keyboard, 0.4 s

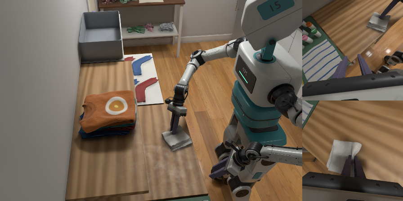R 130 1221 1113, -15 89 -43, -49 32 81, 11. L 293 1094 748, -45 86 23, 45 0 89, 40. Base. Camera 2006, 0 66 75, 100 0 0

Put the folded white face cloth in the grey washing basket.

R> r6 s1 x5
